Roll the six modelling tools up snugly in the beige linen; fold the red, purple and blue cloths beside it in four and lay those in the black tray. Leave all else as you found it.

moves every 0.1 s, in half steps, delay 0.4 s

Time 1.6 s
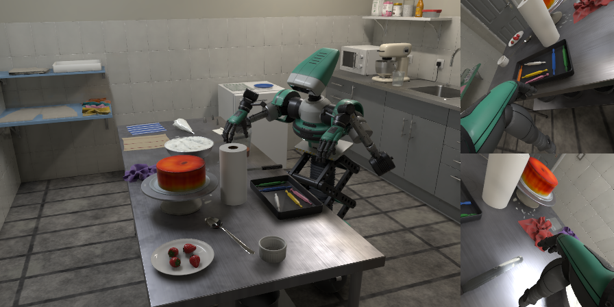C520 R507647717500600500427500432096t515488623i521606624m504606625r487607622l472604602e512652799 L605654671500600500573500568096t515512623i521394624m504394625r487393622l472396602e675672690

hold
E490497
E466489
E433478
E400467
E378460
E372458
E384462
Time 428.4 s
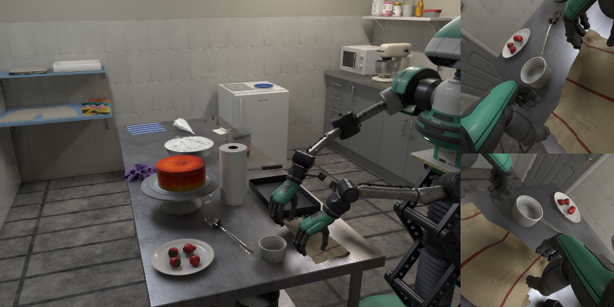C520 R548675567506600504421507440047t515516625i521578626m504577625r487577622l472578610e616612646 L561676522507600499600493498056t515492623i521421625m504421625r488422622l472419609e666624520

R508500503 L496500499
R508500503 L496500499t500499500
hold
R504500501 L498498499
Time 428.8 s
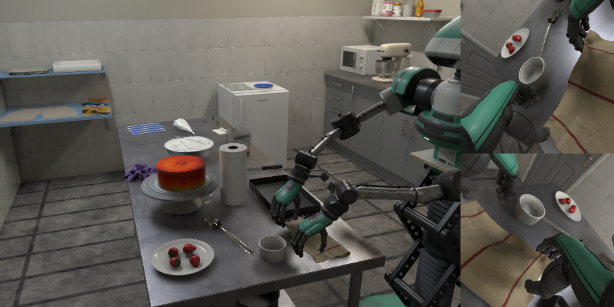C520 R550676567506600504421507440050t515514624i521579626m504579626r487579622l472582609e617613648 L560677522507600499600493498051t515487624i521421625m504421625r488420622l472418609e665623521

hold
L500500500
hold
hold
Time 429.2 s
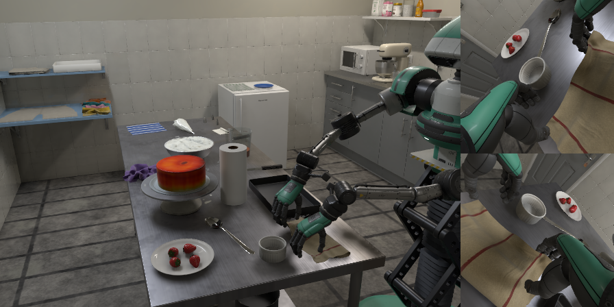C520 R551676568506600504421507440050t515514624i521579626m504579626r487580622l472582609e617614649 L560677522507600499600493498050t515486624i521421625m504421625r488420622l472418609e664623521

R500498500496502505500t500504500i500496500m500496500r500496500l500497500
R499498502494504511500t500510500i500490500m500490500r500490500l500492500
R501502504490506518500t500512500i500487500m500488500r500488500l500489500
R501504504485506520500t500511500i500487500m500487500r500487500l500489500
R501504504484506522500t500511500i500493500m500492500r500492500l501489500
R501504503486506521500t500504500i500493500m500494500r500494500l501494500
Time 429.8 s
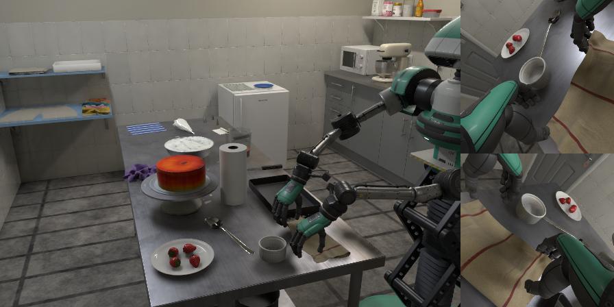C520 R551676568502600502420503441042t515518625i521575626m504575626r487575622l472578610e617615651 L560677522507600499600493498050t515486624i521421625m504421625r488420622l472418609e664623521

R502508501491504514500t500504500m500496500r500496500l500495500
R500510500494502506500t500501499i500497499m500499499r500495500l500495500
R497512501t501508498i500495498m500497499r500493500l500493500
R497514501t500501500i500498500m500499500r500499500l500499500
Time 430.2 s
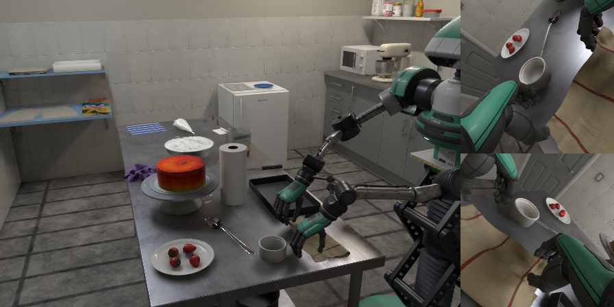C520 R551677568489599493418487444018t515530625i521563626m504563626r487563622l472566610e621619658 L560677522507600499600493498050t515486624i521421625m504421625r488420622l472418609e664623521

R498510499t500503500i500497500m500498500r500496500l500496500
R501506498t500506498i500496499m500498499
Rt500508497i500495498m500497499r500496500l500495500
Rt500504499i500498499m500498500r500497499
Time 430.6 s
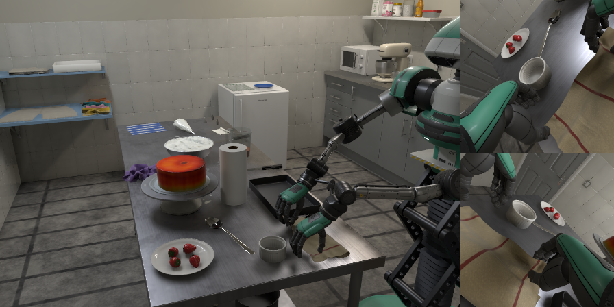C520 R550679568484598489418481446009t516535623i521558625m504560625r487557622l472559610e622621658 L560677522507600499600493498050t515486624i521421625m504421625r488420622l472418609e664623521

R500500500t500498501
Rt500497502i500501501m500501501
Rt500497501
Rr500499500l500499500
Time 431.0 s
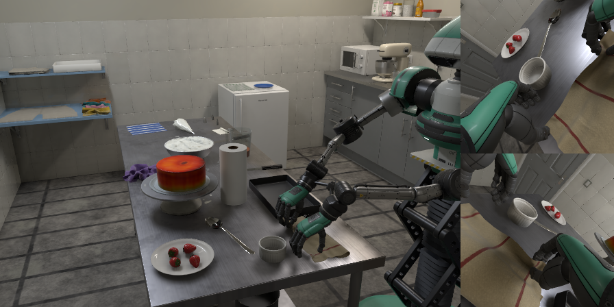C520 R550680568484598489418481446000t516540622i521554624m504557624r487554622l472555610e622621658 L560677522507600499600493498050t515486624i521421625m504421625r488420622l472418609e664623521

Rm500499500l500498500
R500502500t500499500
R500504500
R500504500t500499501
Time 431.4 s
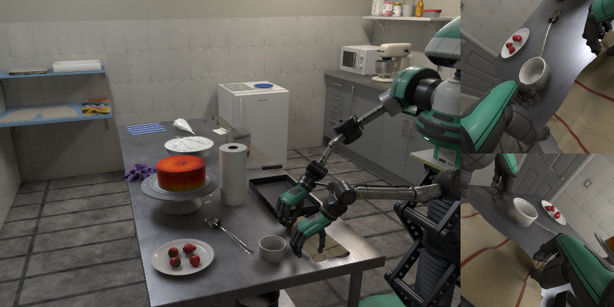C520 R550681568484598489418481446004t515537624i521555625m504557625r487552621l472554610e622621657 L560677522507600499600493498050t515486624i521421625m504421625r488420622l472418609e664623521

R500504500
R500504500
R502504501i500499500r500499500
R502504501
R501504503l500499500
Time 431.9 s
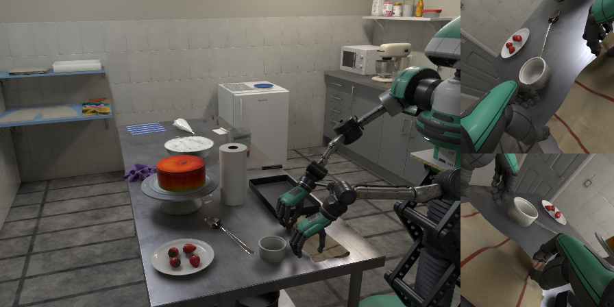C520 R550681568484598489418481446005t515536624i521555625m504556625r487551621l472553610e622622657 L560677522507600499600493498050t515486624i521421625m504421625r488420622l472418609e664623521

R499504502t500501500r500499500
R500504500
R501506498m500499500
hold
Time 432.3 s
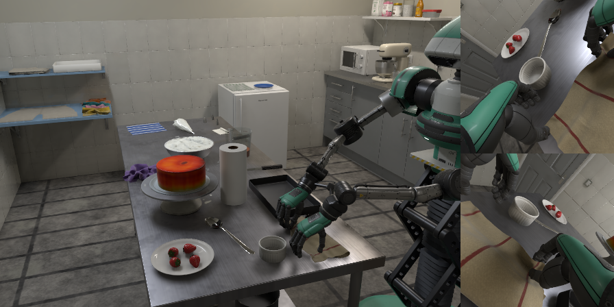C520 R550682568484598489418481446005t515535624i521554625m504556625r487551621l472552610e623622657 L560677522507600499600493498050t515486624i521421625m504421625r488420622l472418609e664623521

R500500500
Ri500499500
Rr500499500
hold
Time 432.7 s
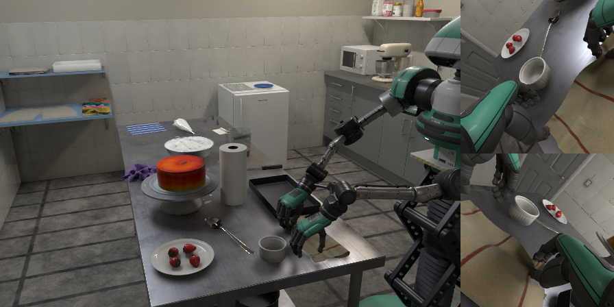C520 R550683568484598489418481446002t515537624i521554625m504555625r487550621l472552610e623622657 L560677522507600499600493498050t515486624i521421625m504421625r488420622l472418609e664623521

Rl501499500
hold
hold
R500502500
hold
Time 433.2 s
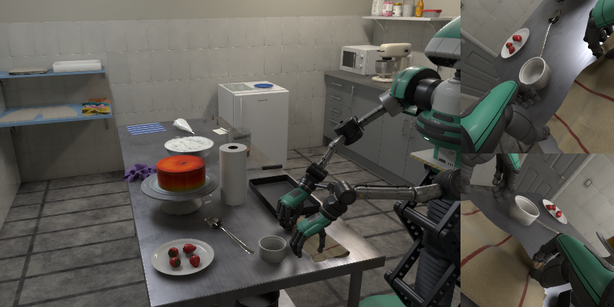C520 R550683568484598489418481446002t515537624i521553625m504555625r487549621l473551610e623622657 L560677522507600499600493498050t515486624i521421625m504421625r488420622l472418609e664623521

R500504500
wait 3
Ri500504500m500503500r500504500l500502500
Ri499506500m500507499r501507500l500506500
Ri499506500l498511502
Ri499506500m500507499r502507500l498512502
Ri500507500m500509501r501507500l499513502
Ri500508500m500510501r500508500l500511500
Ri501509500m500510501r500508500l501510500
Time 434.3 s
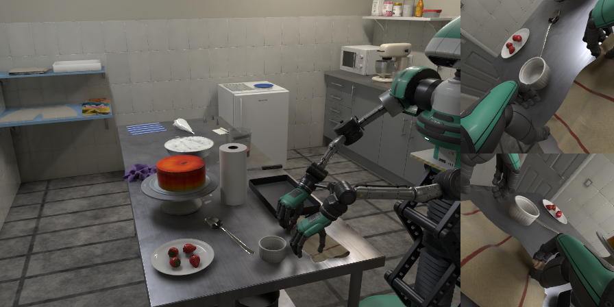C520 R550683568484598489418481446006t515537624i520557625m504560624r488554621l473554610e623622657 L560677522507600499600493498050t515486624i521421625m504421625r488420622l472418609e664623521

Ri501510501m500510501r500509501l502509499
Rt500497501i501511501m500511501r500510501l502510498
Ri500511500m500511501r499510501l501508498
Ri500508500m500510501r499510500l500508498
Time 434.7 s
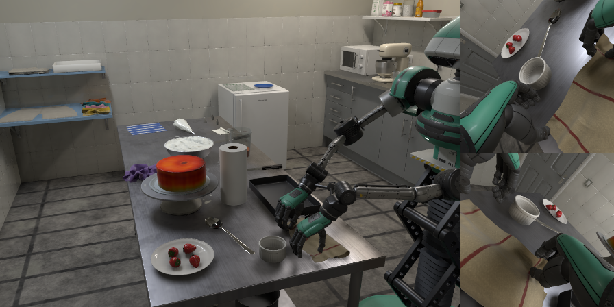C520 R550683568484598489418481446012t515540623i520566625m504568624r489563621l471570612e623622656 L560677522507600499600493498050t515486624i521421625m504421625r488420622l472418609e664623521

Rr499509500
Ri500502500r500507499
hold
R499500502
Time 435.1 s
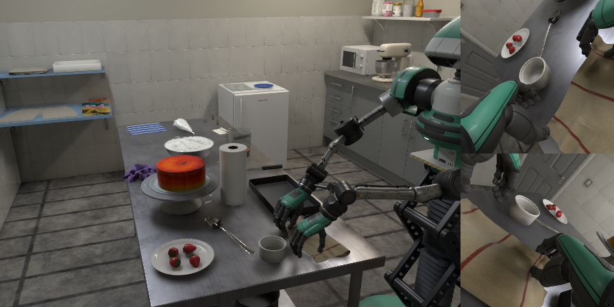C520 R550683568484598489418481446023t515541623i521580625m504579625r488575622l473582610e623622656 L560677522507600499600493498050t515486624i521421625m504421625r488420622l472418609e664623521

R499498502
R502494501
R502490501
R502488501
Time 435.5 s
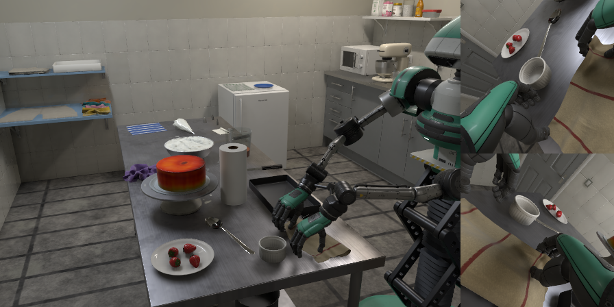C520 R550683568484598489418481446026t515541623i521583625m505581625r488583621l473585609e623622657 L560677522507600499600493498050t515486624i521421625m504421625r488420622l472418609e664623521

R504486501503500497500
R506484500506500494500
R506482500508500490500
R507482498509500486500
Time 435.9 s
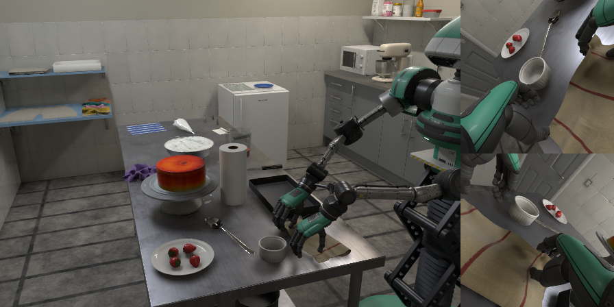C520 R550682568484598489418481446030t515538624i521583625m505583626r488583621l473585609e623622657 L560677522507600499600493498050t515486624i521421625m504421625r488420622l472418609e664623521

R507482498510500484500
R505482498509500486500
R499506502496500505500
hold
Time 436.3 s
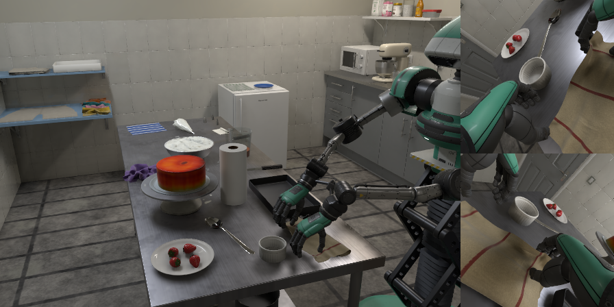C520 R552679569489599494417488446030t515537624i521583625m505583626r488583621l473585609e621619657 L560677522507600499600493498050t515486624i521421625m504421625r488420622l472418609e664623521

hold
R498496499500500500500
hold
hold
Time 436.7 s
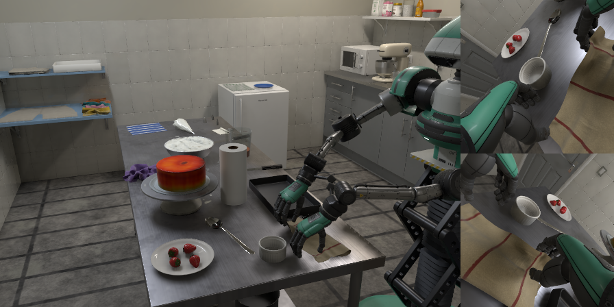C520 R552678569492600496417491446031t515537624i521583625m505583626r488583621l473585609e621619656 L560677522507600499600493498050t515486624i521421625m504421625r488420622l472418609e664623521

hold
Rt499486500i500509500r500512500l501505499
Rt498480501i499504501r500513500l501511497
Rt494464501i499503501r500511500l501510497
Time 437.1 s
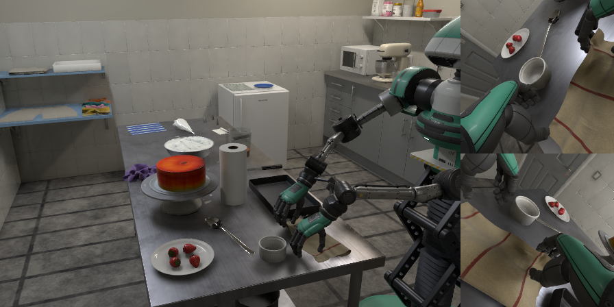C520 R552678569492600495417491446031t515537624i521583625m505583626r488583621l473585609e620619656 L560677522507600499600493498050t515486624i521421625m504421625r488420622l472418609e664623521

Ri500502501r500507500l500509497
Rt496476497i500504500r500506500l499507497
Rt498485496i500505500r500505500l499506497
Ri500505500r500505500l499505498
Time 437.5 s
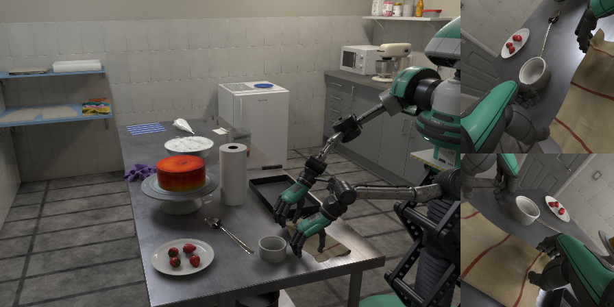C520 R552678569492600495417491446054t512516626i520588626m505583626r488596621l474595607e621619656 L560677522507600499600493498050t515486624i521421625m504421625r488420622l472418609e664623521

Ri500504500r500504500
Ri500505500r500504500
Ri500505499
Ri501506498r500502500l500499501
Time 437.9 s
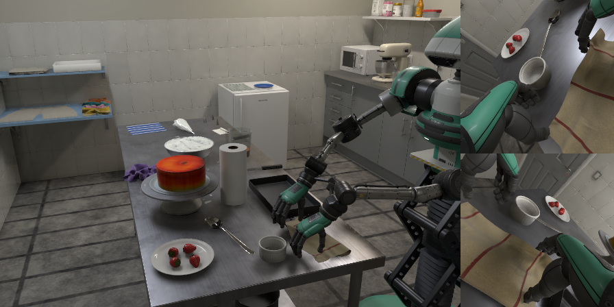C520 R552678569492600495417491446081t508492623i520593627m505583626r488602622l473601604e621619656 L560677522507600499600493498050t515486624i521421625m504421625r488420622l472418609e664623521

Ri501507498
R502498501i500501500
R502494501l500501500
R504488501i500501500
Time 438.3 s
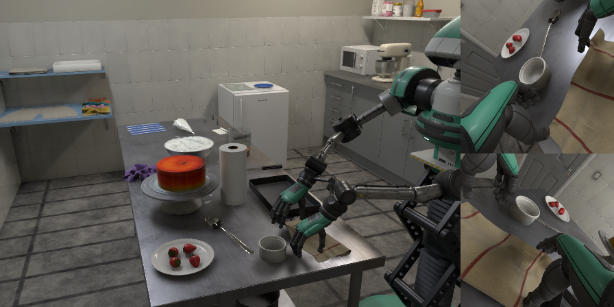C520 R552678569492600495417491446087t508489622i520599626m505583626r488606622l472604602e621619656 L560677522507600499600493498050t515486624i521421625m504421625r488420622l472418609e664623521

R504486501
R504488501i500503499
R502492501
R500502500
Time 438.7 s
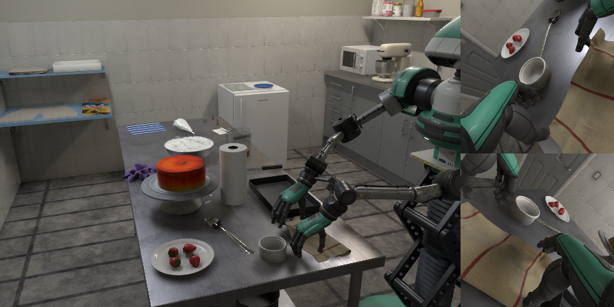C520 R552678569492600495417491446088t508489622i521602625m505583626r488607622l472603603e620619657 L560677522507600499600493498050t515486624i521421625m504421625r488420622l472418609e664623521

hold
hold
hold
hold
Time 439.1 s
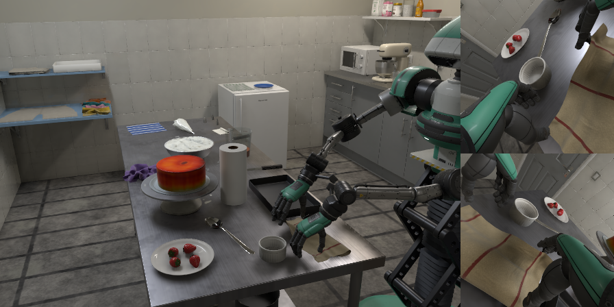C520 R553675569492600495417491446090t508489622i521605624m505583626r488607622l472603603e620619658 L560677522507600499600493498050t515486624i521421625m504421625r488420622l472418609e664623521

hold
hold
Rt502508502i501503499m499495500
Rt503516503i501493502m499496501
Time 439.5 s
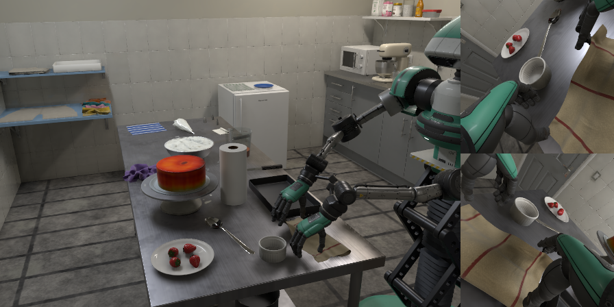C520 R553676569492600495417491446090t508489622i521605624m505583626r488607622l472603603e620619657 L560677522507600499600493498050t515486624i521421625m504421625r488420622l472418609e664623521

Rt501513503i503493502m499496501
Rt501513502i503493502m500496500
Rt501513502i503493502m500495500
Rt502513501i501493501m500495499
Rt502513501i500493502m500495500
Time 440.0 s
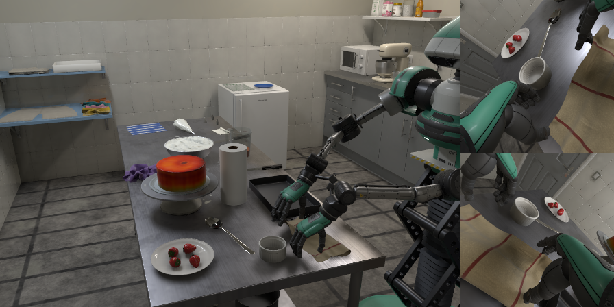C520 R553676569492600495417491446073t510501625i522600626m504579626r488607622l472603603e620619657 L560677522507600499600493498050t515486624i521421625m504421625r488420622l472418609e664623521

Rt502513500i499493501m500495500
Rt502513500i499493501m500496500
Rt502513499i499493501m500495499
Rt502513498i500493500
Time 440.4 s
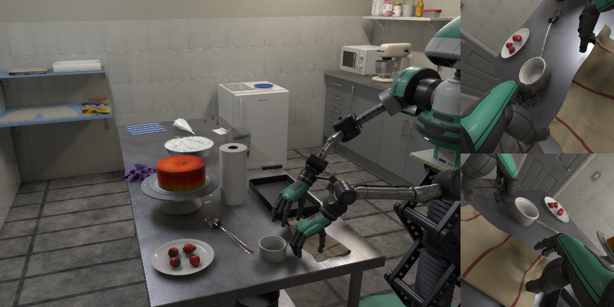C520 R553676569492600495417491446051t512516627i525592628m504573626r488607622l472603603e620619657 L560677522507600499600493498050t515486624i521421625m504421625r488420622l472418609e664623521

Rt502511498i500493500
Rt501508498i500493500
Rt501506499i499493500
Rt501505499i499493500
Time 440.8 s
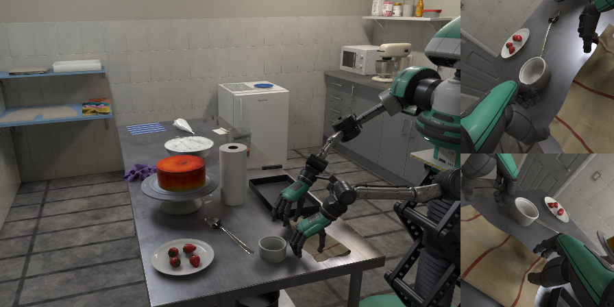C520 R553676569492600495417491446028t514532626i524583629m504567625r488607622l472603603e620619657 L560677522507600499600493498050t515486624i521421625m504421625r488420622l472418609e664623521

Rt501504499i499493500
Rt500502499i499493499
Ri499493499
Rt500501499i499493499
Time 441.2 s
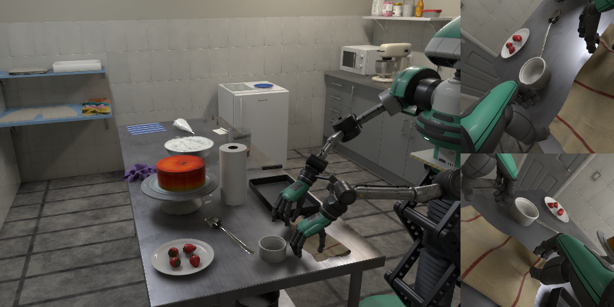C520 R553676569492600495417491446014t516541624i523574629m504567625r488607622l472603603e620619657 L560677522507600499600493498050t515486624i521421625m504421625r488420622l472418609e664623521

Rt501502499i500493499
Ri500493499
Rt501503499i500493498
Ri499493498
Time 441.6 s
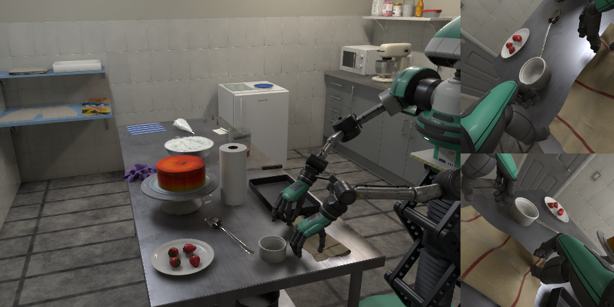C520 R553676569492600495417491446007t516544623i522565628m504567625r488607622l472603603e620619657 L560677522507600499600493498050t515486624i521421625m504421625r488420622l472418609e664623521

hold
Ri499494498
hold
hold
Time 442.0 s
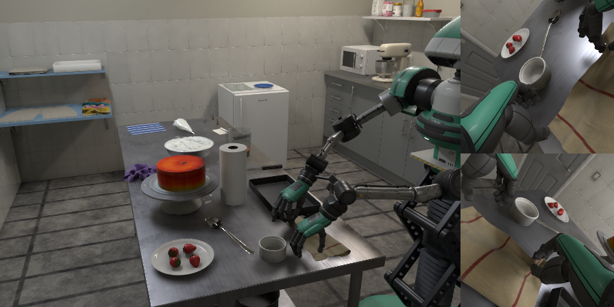C520 R553676569492600495417491446002t516545622i521558626m504567625r488607622l472603603e620619657 L560677522507600499600493498050t515486624i521421625m504421625r488420622l472418609e664623521

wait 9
Ri500494498
hold
hold
Ri499494498
hold
hold
hold
hold
hold
Rm501503500
Rm501504500
Rm501505501
Rm500505501
Rm500505501
Rm500504500
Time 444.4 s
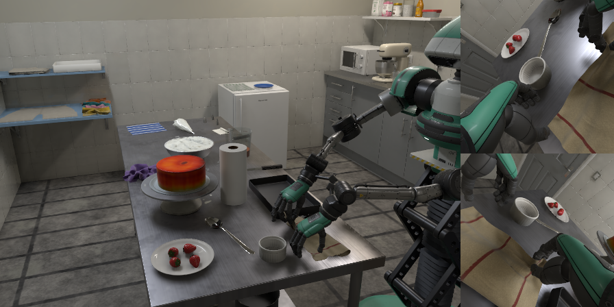C520 R553676569492600495417491446003t516545623i522557626m504569625r488607622l472603603e620619657 L560677522507600499600493498050t515486624i521421625m504421625r488420622l472418609e664623521

Rm500504500
Rm499505500
hold
Rm500505501
Rm500505501
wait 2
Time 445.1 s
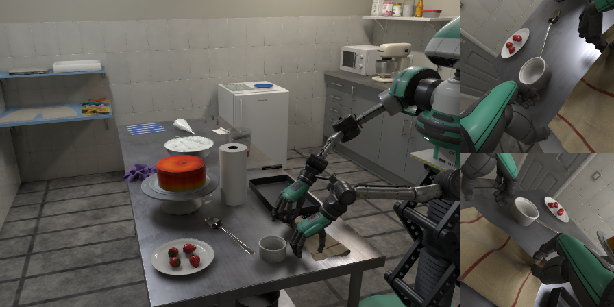C520 R553676569492600495417491446005t515546622i522557626m505574626r488607622l472603603e620619657 L560677522507600499600493498050t515486624i521421625m504421625r488420622l472418609e664623521

Rm500505500
hold
hold
Rm499506501
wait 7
Ri499492496m500511500
hold
Ri499491496m499511500
Ri499489496m499512501
Ri499488495
Rm499512500
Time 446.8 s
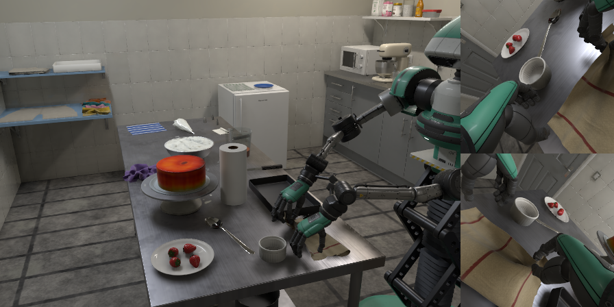C520 R553676569492600495417491446006t514547622i521557625m505578625r488607622l472603603e620619657 L560677522507600499600493498050t515486624i521421625m504421625r488420622l472418609e664623521

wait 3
Rm499514501
Rm500514501
Rm500514501
Ri499489495m500514500
Rm499514500
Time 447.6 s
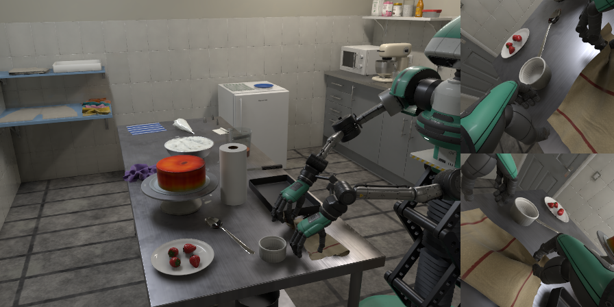C520 R553676569492600495417491446007t513547622i521557625m505580624r488607622l472603603e620619657 L560677522507600499600493498050t515486624i521421625m504421625r488420622l472418609e664623521

Rm499514500
Rm499514500
Rm499514500
Rm499514500
Rm499514500
hold
Rm499514500
hold
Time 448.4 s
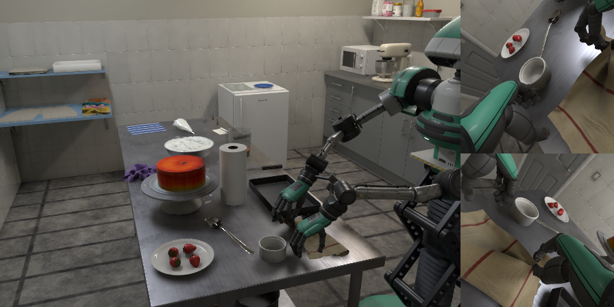C520 R553676569492600495417491446010t513546622i522556624m505587626r488607622l472603603e620619657 L560677522507600499600493498050t515486624i521421625m504421625r488420622l472418609e664623521

Rm499514500
Ri499488495m499514500
hold
Rm499514500
Rm499515500
Rm499515499
hold
Rm499515499
hold
Rm499515498
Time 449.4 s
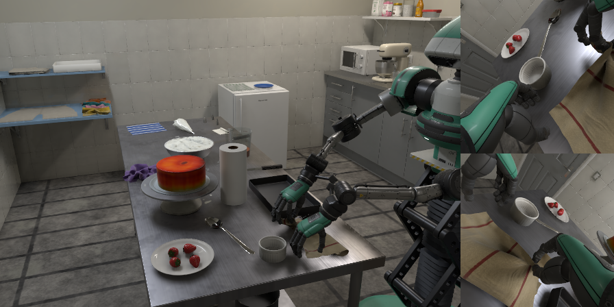C520 R553676569492600495417491446012t513546622i522554624m505592627r488607622l472603603e620619657 L560677522507600499600493498050t515486624i521421625m504421625r488420622l472418609e664623521

Rm499515498
hold
Rm499515497
Rm500514496
Rm500514495
Rm500511496
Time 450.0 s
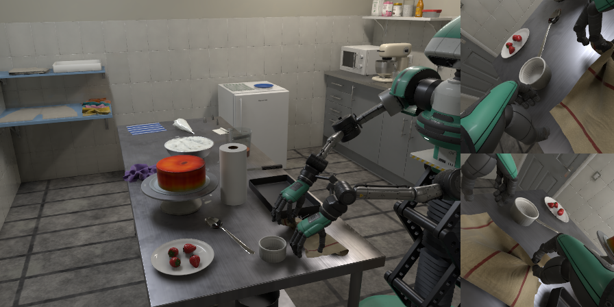C520 R553676569492600495417491446020t513545622i522553623m504607625r488607622l472603603e620619657 L560677522507600499600493498050t515486624i521421625m504421625r488420622l472418609e664623521

hold
Rm500505499
Rm500504499
Rm500504499
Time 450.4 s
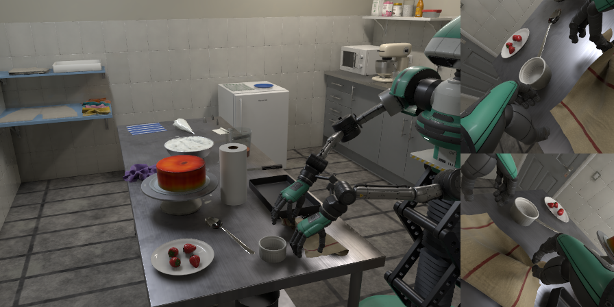C520 R553676569492600495417491446028t513545622i522553623m504622621r488607622l472603603e620619657 L560677522507600499600493498050t515486624i521421625m504421625r488420622l472418609e664623521

Rm500503499
hold
hold
hold
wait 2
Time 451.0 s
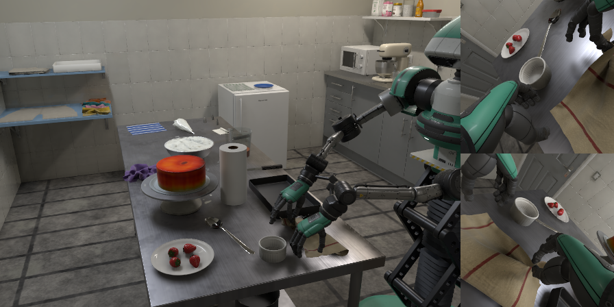C520 R553676569492600495417491446033t513544622i521552623m504632618r488607622l472603603e620619657 L560677522507600499600493498050t515486624i521421625m504421625r488420622l472418609e664623521

hold
R499498496 L503498497
R499498491 L509496493
R498496487 L513494488
R498498482 L515490486
R498498480 L517490483
R498498480 L517492483
R497498484 L516494484
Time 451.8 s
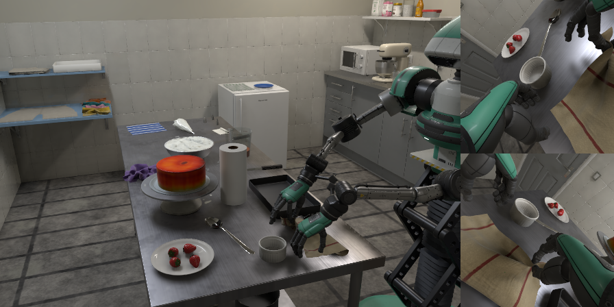C520 R553676568492600495417491446033t513544622i521552623m504632618r488607622l472603603e620619656 L561677521507600499600493498050t515486624i521421625m504421625r488420622l472418609e666624520

R497500484 L515496488
R497502484 L512496489
R499502485 L511494487
R499502485 L509494486
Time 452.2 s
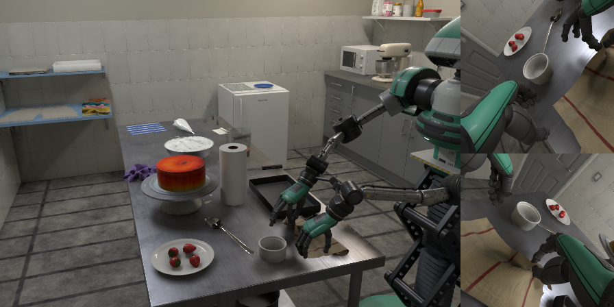C520 R552676564492600495417491446033t513544623i521552623m504632618r488607622l472603603e620619652 L564675517507600499600493498050t515486624i521421625m504421625r488420622l472418609e669626517

R498502487 L510496489
R499502491 L510498491
R500502494 L506498494
R499500496 L503498497
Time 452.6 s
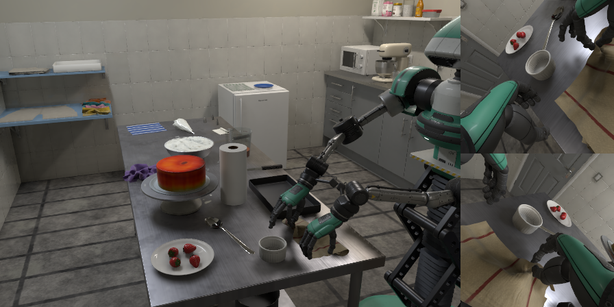C520 R552676560492600495417491446033t513544623i521552623m504632618r488607622l472603603e620619648 L567674514507600499600493498050t515486624i521421625m504421625r488420622l472418609e672627515

hold
hold
L500500500
hold
